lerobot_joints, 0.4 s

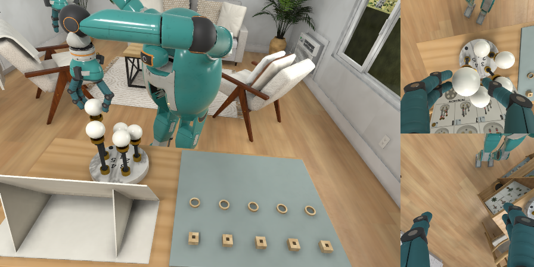R joints -20 134 45 106 131 -87 -54, 353 -305 325, 0 0 -100, 0 100 0, 126, tips 0 -75 146, 12 74 147, -12 74 147. L joints 110 49 -85 76 -71 91 164, 526 132 250, 0 0 -100, -41 91 0, 54, tips 0 36 145, 12 -35 147, -12 -35 146. Torso joints 486. Base. Camera 833 721 646, -66 -43 -62, -60 79 10
{"right_j1.pos": -20.2, "right_j2.pos": 134.4, "right_j3.pos": 45.0, "right_j4.pos": 105.6, "right_j5.pos": 131.3, "right_j6.pos": -86.8, "right_j7.pos": -53.7, "right_grip.pos": 100, "right_thumb_x.pos": 0.0, "right_thumb_y.pos": -74.9, "right_thumb_z.pos": 145.6, "right_index_x.pos": 11.5, "right_index_y.pos": 73.7, "right_index_z.pos": 146.7, "right_middle_x.pos": -11.5, "right_middle_y.pos": 73.7, "right_middle_z.pos": 146.7, "left_j1.pos": 109.7, "left_j2.pos": 48.6, "left_j3.pos": -84.9, "left_j4.pos": 76.1, "left_j5.pos": -70.6, "left_j6.pos": 90.9, "left_j7.pos": 163.8, "left_grip.pos": 43, "left_thumb_x.pos": 0.0, "left_thumb_y.pos": 36.1, "left_thumb_z.pos": 145.1, "left_index_x.pos": 11.5, "left_index_y.pos": -34.9, "left_index_z.pos": 146.5, "left_middle_x.pos": -11.5, "left_middle_y.pos": -34.9, "left_middle_z.pos": 146.2, "t1.pos": 486.4, "forward.pos": 0.0, "left.pos": 0.0, "turn_left.pos": 0.0}

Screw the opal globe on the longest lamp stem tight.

{"right_j1.pos": -20.2, "right_j2.pos": 134.4, "right_j3.pos": 45.0, "right_j4.pos": 105.6, "right_j5.pos": 131.3, "right_j6.pos": -86.8, "right_j7.pos": -53.7, "right_grip.pos": 100, "right_thumb_x.pos": 0.0, "right_thumb_y.pos": -74.9, "right_thumb_z.pos": 145.6, "right_index_x.pos": 11.5, "right_index_y.pos": 73.6, "right_index_z.pos": 146.8, "right_middle_x.pos": -11.5, "right_middle_y.pos": 73.6, "right_middle_z.pos": 146.8, "left_j1.pos": 109.4, "left_j2.pos": 48.6, "left_j3.pos": -84.4, "left_j4.pos": 76.1, "left_j5.pos": -70.9, "left_j6.pos": 91.1, "left_j7.pos": 159.5, "left_grip.pos": 35, "left_thumb_x.pos": 0.0, "left_thumb_y.pos": 31.6, "left_thumb_z.pos": 145.1, "left_index_x.pos": 11.5, "left_index_y.pos": -30.4, "left_index_z.pos": 146.5, "left_middle_x.pos": -11.5, "left_middle_y.pos": -30.9, "left_middle_z.pos": 146.2, "t1.pos": 486.4, "forward.pos": 0.0, "left.pos": 0.0, "turn_left.pos": 0.0}
